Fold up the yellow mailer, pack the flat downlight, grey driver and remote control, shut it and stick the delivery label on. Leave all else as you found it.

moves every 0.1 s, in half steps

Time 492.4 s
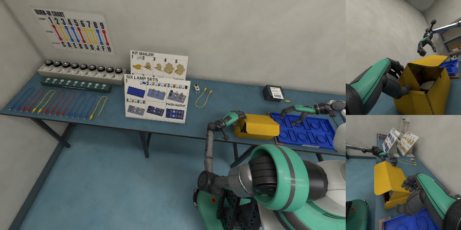C554 R680692384465590476425488565053t515513624i521581625m504580625r487581622l472583609e746663305 L618710392582553521459581457038t516477624i522422626m504425626r488430621l472428610e551695294

R463484488495516474500
R463484490495516474500
R463486490495516472500
R463486490495516472500
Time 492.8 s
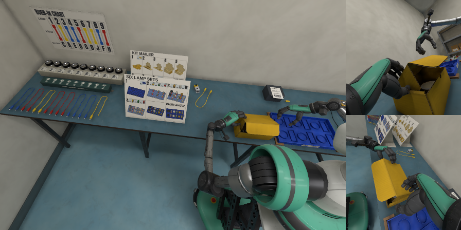C554 R672689381483595476434507575053t515513624i521581625m504580625r487581622l472583609e746660309 L618710392582553521459581457038t516477624i522422626m504425626r488430621l472428610e551695294

R463486492495516474500
R463488492495516474500
R463494494502520480500
R465500495511522489500
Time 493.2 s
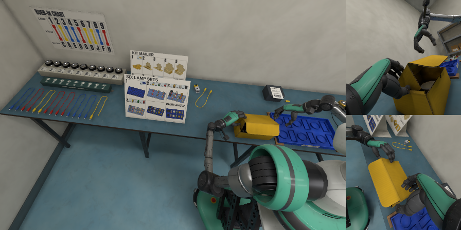C554 R665687380495597476445518582053t515513624i521581625m504580625r487581622l472583609e741659316 L618710392582553521459581457038t516477624i522422626m504425626r488430621l472428610e551695294

R467506495518524494500 L502506500
R467510495520526498500e496508500
R467510495520526498500
R467510495518526498500
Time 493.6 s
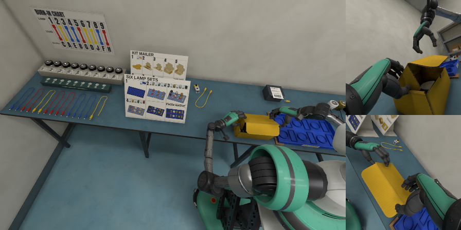C554 R658689379494599492464506593053t515513624i521581625m504580625r487581622l472583609e740661317 L618710392582553521459581457038t515476624i522422626m504425626r488430621l472428610e551695294

R465508495518524498500
R465508495520524498500
R465510495520526498500
R463510496520526498500
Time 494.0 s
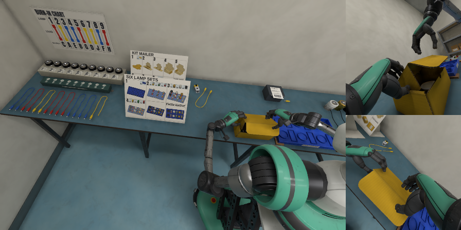C554 R650691378495600507482492598053t515513624i521581625m504580625r487581622l472583609e735666319 L618710392582553521459581457038t515476624i522422626m504425626r488430621l472428610e551695294

R465508495520526498500
R465508495518526498500
R466510497518526498500
R466510497520524496500
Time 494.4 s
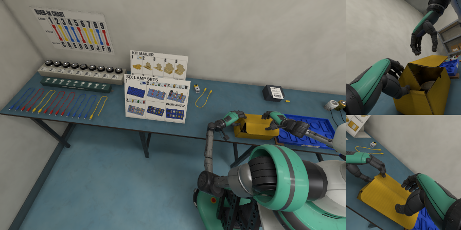C554 R643693378499598521501479598053t515513624i521581625m504580625r487581622l472583609e725672322 L618710392582553521459581457038t516476624i522422626m504425626r488430621l472428610e551695294

R474506497516520496500
R486502499
R496500500502502500500
hold
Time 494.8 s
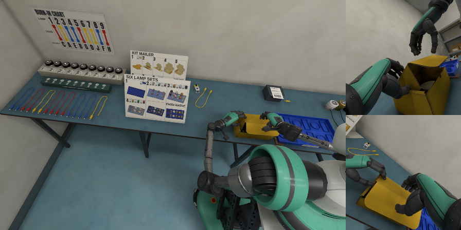C554 R640693378502596526507474596053t515513624i521581625m504580625r487581622l472583609e719674324 L618710392582553521459581457038t516476624i522422626m504425626r488430621l472428610e551695294

hold
hold
R502512502494500501500
R502524504490502501500
R502530504488502501500
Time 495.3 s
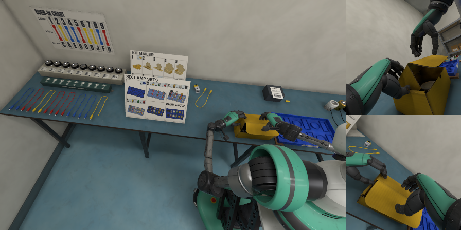C554 R641696378502597523507477597053t515513624i521581625m504580625r487581622l472583609e719675323 L618710392582553521459581457038t516476624i522422626m504425626r488430621l472428610e551695294

R502526502492502501500
R500520500504500500500
R500514500516500498500e509498493
R500510498524500498500
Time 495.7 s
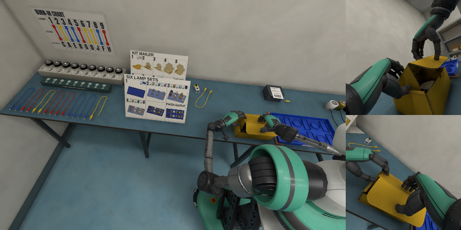C554 R641700378502597523508477597053t515513624i521581625m504580625r487581622l472583609e720676322 L618710392582553521459580457038t516476624i522422626m504425626r488430621l472428610e551695294

R502510500524500498500 L502506502
R500510502518500498500
R500508504512500499500
R500506504510500499500
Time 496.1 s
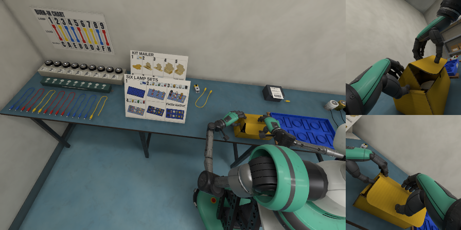C554 R641701378503593538508462592053t514513624i521581625m504580625r487581622l472583609e721676320 L618710392582553521459580457037t516475623i521423626m504426626r488430621l472428610e551695294

R502506504510500499500t501501501 L502506502
R503506506510500499500
R501506506510500499500
R501506506t500502500 L504506502
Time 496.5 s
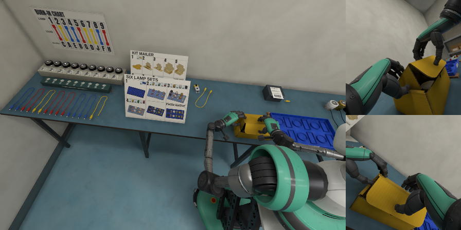C554 R641702379504590544507456590053t515512625i521581625m504580625r487581622l472583609e721677319 L618710392582553521459580457036t516475623i521423626m504426626r488430621l472428610e551695294

R503506506504500502500
R503506508504500502500
R503506508504500500500
R501506508
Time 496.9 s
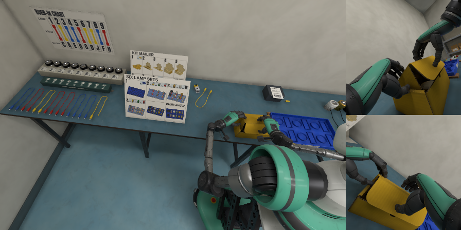C554 R641703380504588547507453588053t515513625i521581625m504580625r487581622l472583609e722677319 L618710392582553521459580457036t516475623i521423625m504426626r488430621l472428610e552695294

R501506508502500500500 L502506500
R499506510
R501506510t501503499
R501504510498500500500 L502506502
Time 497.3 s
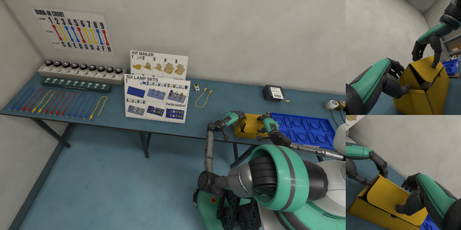C554 R641704382504588547507452588053t515512624i521581625m504580625r487581622l472583609e722677319 L618710392582553521459580457035t516474623i521423625m504426626r488430621l472428610e552695294

R501504510 L502508502
R501504512498500500500t501503500
R501504510498500500500 L502506500
R501502508
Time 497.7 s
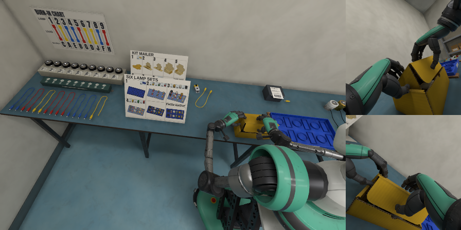C554 R641705383504589546507454589053t515512624i521581625m504580625r487581622l472583609e721677319 L618711392582553521459581457035t516474623i521423625m504426626r488430621l472428610e552695294

R501502506
L502508502
Rt502504500
Rt502505501
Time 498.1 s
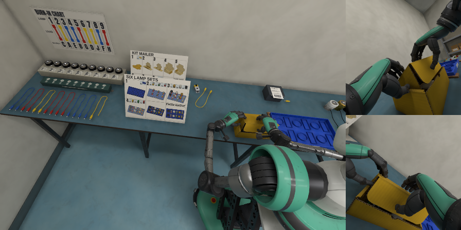C554 R641705383504589545507454589053t515512624i521581625m504580625r487581622l472583609e721677319 L618711392582553521459581457035t516474623i521423625m504426626r488430621l472428610e552695294

hold
hold
L502506500
hold
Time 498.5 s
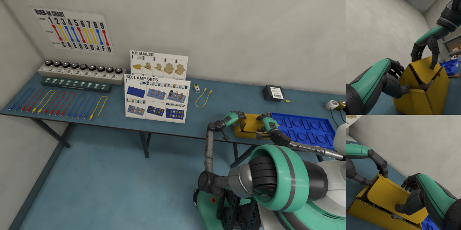C554 R641705383504589545507454589052t515513625i521581625m504580625r487581622l472583609e721677319 L618711392582553521459581457035t516474623i521423625m504426626r488430621l472428610e552695294

R500500504498500500500
R501502506494500501500 L502508502
R499502506492498501500
R499504506492496501500
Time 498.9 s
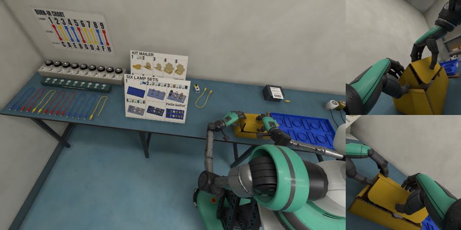C554 R641706384503591541506459591052t515514625i521581625m504580625r487581622l472583609e721677320 L618711392582553521459581457034t516473623i521423625m504426626r488430621l472428610e552695294

R499504506492496503500t502503499
R501504506
R500506504498500500500e501496506
R498508502
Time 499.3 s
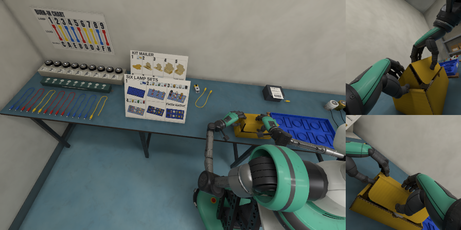C554 R641706384502592539505461592052t515514624i521581625m504580625r487581622l472583609e722676320 L618711392582553521459580457034t516473623i521423625m504426626r488430621l472428610e552695294

R498508502
R500508500t502503500
R500510500 Lt499511501i500498500m500495499r500495500l500493500
R500510500i500499500 Lr500491500l500490500
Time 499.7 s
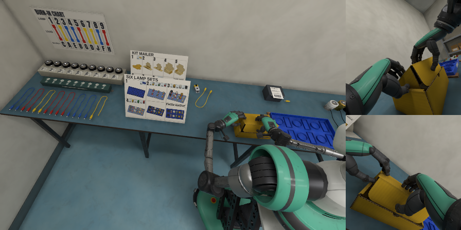C554 R641708384502592539505461592053t515513624i521581625m504581625r487581622l472583609e722676320 L618711392582553521459580457035t516473623i521423625m504424625r488427622l472424610e552695294

R500510500502500500500m500499501 Lt499512502i500499500m500498500r500493500l500494499
R500512500 Lt499516502i500499500m500499500r500495500l500497499
R498514500502500500500i500499501 Lt499518502r500498500
R500512500 Lt499520501m500499500
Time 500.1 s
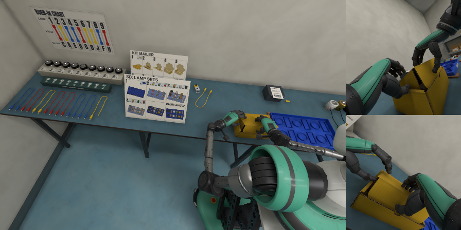C554 R641709383503591540505459591054t515512624i521581625m504582626r487581622l472583609e722677319 L618710393582553521459581458038t516474623i521422625m504422625r488421622l472419609e552695295

R500510500502500502500 Lt499522501
Rt502504501m500497500 Lt498523501
Ri500498500 Lt498525501
Rt502505500 L500508500t498526500
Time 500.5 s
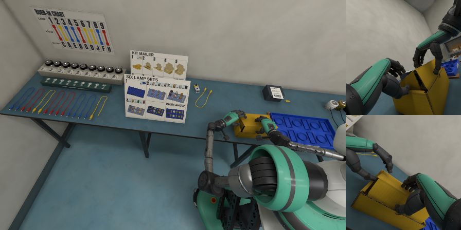C554 R641710383502591542505458591055t515512625i521580626m504581626r487581622l472583609e722677319 L619710393582553521459581458040t516477624i521422625m504421625r488421622l472419609e552695295

Lt498528500
Rt501504499i500497499r500497500l500497500 L500510498t498528499
Rt500508499i500495499m500497499r500494500l500494500 L500510498t498529499
Ri500496499 L500510498t499529499
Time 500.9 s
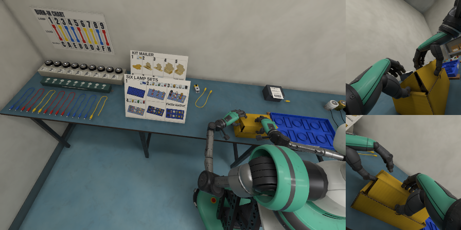C554 R641710383502591542505458591054t515512624i521579625m504581626r487578622l472580609e722677319 L619709393582553521459581458044t515481624i521422625m504421625r488421622l472419609e552695295

Rt500507500i500497500 L500510498
Rr500499500 L500510498t499528498
Rm500498500 L500510498t500528498
Rt501505500i500498500m500499500 L500510498t500526497
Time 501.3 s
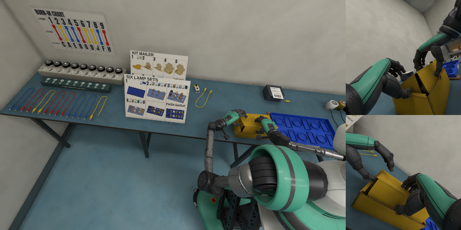C554 R641710383502591542505458591053t515512625i521579625m504581625r487577622l472577609e722677319 L619708393582553521459581458048t514484624i521422625m504421625r488421622l472419609e551695295

Rt501504500i500499500 L500510498
Rt501503500 L500508498t501522498
Rt500502500 Lt501520498
Rt500504500 Lt501517498
Rt501506500i500498500 L500508498t502513498
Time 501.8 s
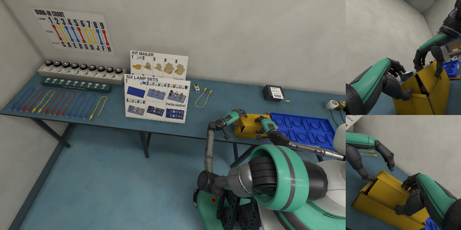C554 R641710383502591542505458591054t515511625i521579625m504581625r487577622l472577609e722677319 L619708393582553521459581458051t515487623i521422625m504421625r488421622l472419609e551695294

Rt501508499 Lt502511499
hold
Rt501506500 Lt501509500
Rt501505500
Rt501504500i500499500
Rt501503500
L500508500t500509500
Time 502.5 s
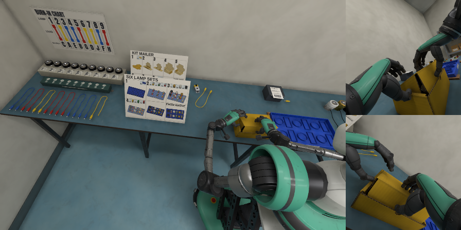C554 R641710383502591542505458591054t515511624i521579625m504581625r487577622l472577609e722677319 L619708393582553521459581458051t516487622i521422625m504421625r488421622l472419609e551695294

Lt500508500
Rt501505500
Ri500498500
Lt499508500
hold
Lt499507501
L502506500
Rt501504500i500499500 Lt499507501
R500504500498500500500t501503500 L500506500t498507500
R500502498492500499500t500501500m500499500r500499500 L494500501t498506500
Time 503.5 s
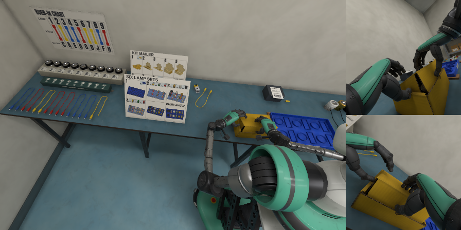C554 R641710383502591541505459591054t515511625i521579625m504581625r487577622l472577609e722677319 L618709392582553521458580457048t516485622i521422625m504421625r488421622l472419609e551695294

R498500496484500500500t500499500i500501500m500501500r500501500l500501500 L490494501
R497498494482500502500t500498500i500501500m500501500r500502500l500502500 L486488501t499504500
R497500490482500502500t500497500i500502500m500502500r500503500l500503500 L484486500t499501500
R499498490482500500500t500496500i500502500m500502500r500503500l500503500 L476484498t500497502
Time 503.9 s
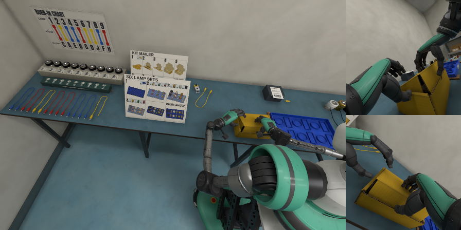C554 R641710382502595531506469595059t515510625i521582625m504584625r487579622l472579609e722677320 L616707393582553521459580457053t515489622i521422625m504421625r488421622l472419609e549695294

R499498490482498500500t500494500i500507500m500505500r500508500l500508500 L468486499t500496502
R499502494488498501500t500496500i500506500m500504500r500509500l500511500 L466486501
R500508496494500501500i500505500 L466488501
R500512496l501503500 L466486499
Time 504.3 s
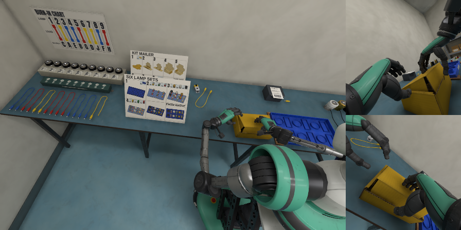C554 R641710380501597523505477597070t515505625i521590625m504590625r487588622l472590609e721677320 L609704393582553521459580457050t515486624i521422625m504421625r488421622l472419609e546693293

R500512496498500500500 L468488499e480488498
R500512496496500500500i500499500 L466486501
R500512498t500501500i500498500m500498500 L466486499
R500512496 L468486499
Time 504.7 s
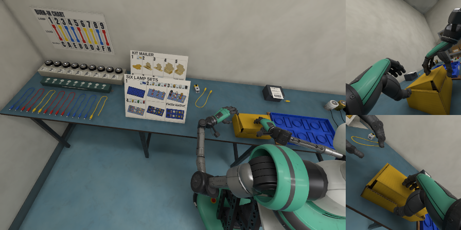C554 R641711379502598522505478597071t515505625i521590625m504591625r487589622l473589609e721677320 L602701392582553521459580457049t515486624i521422625m504421625r488421622l472419609e542691292

R500510496498500500500m500497500 L470488501
R500510496 L482492500
R500510496496500500500i500498500m500496501e502496502 L490496499
R500510496
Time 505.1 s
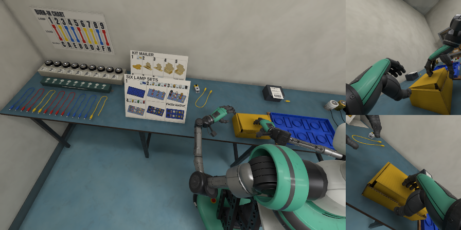C554 R641713379502598521505479598070t515505625i521589625m504591625r487589622l473589609e721677319 L597699392582553521459580457049t515486624i521422625m504421625r488421622l472419609e541690292

R502508496m500495501 L498500500
R502510496m500495500 L498500502
R502510496m500494500
R500510498i500501500m500494499 L498498500
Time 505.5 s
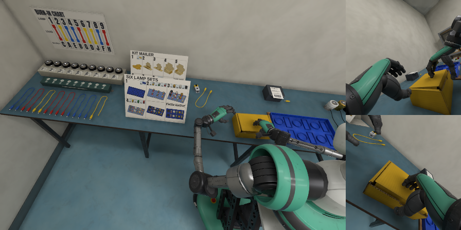C554 R641715378501598520505480598068t515505625i521588625m504589626r487589622l473589609e721677319 L597699393582553521459580457049t515486624i521422625m504421625r488421622l472419609e541690292

R500508498
L498498500
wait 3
Rm501497500
hold
Rm501498500
hold
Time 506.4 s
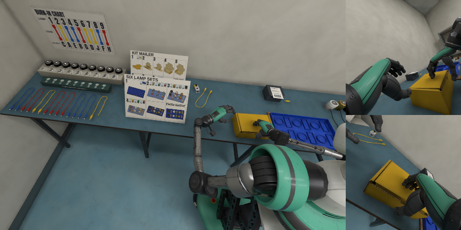C554 R641716378502598520505480598068t515505625i521589625m504588625r487589622l473589609e721677319 L596699393582553521459580457049t515486624i521422625m504421625r488421622l472419609e541690292

R500502498
R500504498
R500506500m500498501
R500506500
R500504500
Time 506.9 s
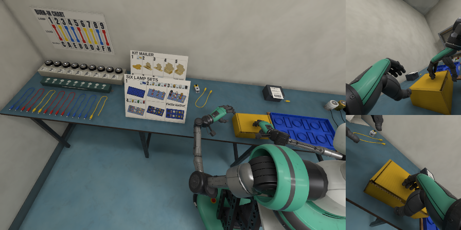C554 R641716378502598520505480598068t515505625i521589625m504587626r487589622l473589609e721678319 L596699393582553521459580457049t515486624i521422625m504421625r488421622l472419609e541690292

R500504500m499499500
R500506500
R500506500m499500500
hold
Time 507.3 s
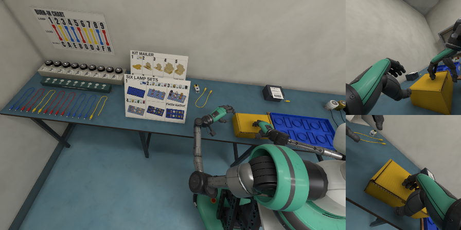C554 R641717378501598520505480598068t515505625i521589625m504587625r487589622l473589609e721678318 L596699393582553521459580457049t515486624i521422625m504421625r488421622l472419609e541690292

R502506500
hold
R502506500
R502508500m501500500
hold
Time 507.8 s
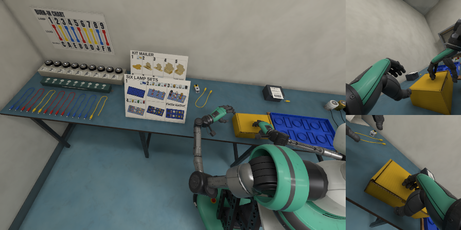C554 R641717378501598521505479598068t515505625i521589625m504588625r487589622l473589609e721678318 L596699392582553521459580457049t515486624i521422625m504421625r488421622l472419609e541690292

Rm500500501
Rm500500501
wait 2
R500498502498500500500t500503500i500497500m500497501r500497500l500499500
R500494502t500508500i500491500m500491501r500492500l500493500
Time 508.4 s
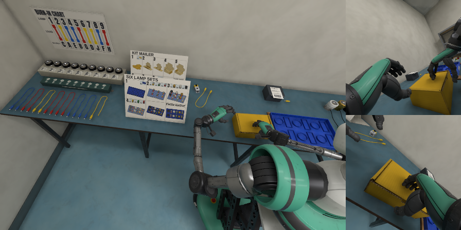C554 R641717378502598520505480598065t515507625i521587625m504587625r487587622l473587610e721678318 L596699393582553521459580457049t515486624i521422625m504421625r488421622l472419609e541690292

R500490502t500511500i500488500m500488500r500488500l499491500
R500484502t500511500i500488500m500488500r500488500l499493499 L500500500
R500462500t500510500i500490500m500490500r500489500l500492499
R500444500t500504500i500495500m500495500r500494500l500497500
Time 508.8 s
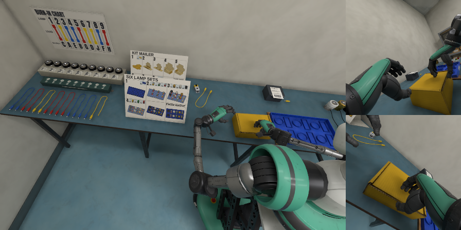C554 R641711378501598520505480598037t515520625i521572626m504572625r487572622l473575609e721677319 L596699393582553521459580457049t515486624i521422625m504421625r488421622l472419609e541690292

R507440505502500500500t500503500i500497500m500496500l500496500
R515446515504500500500t500500499m500499500
R531462527510500499500t500508498i500495499m500497499e528476503
R546478538514498501500t500502500i500499500m500499500l500499500
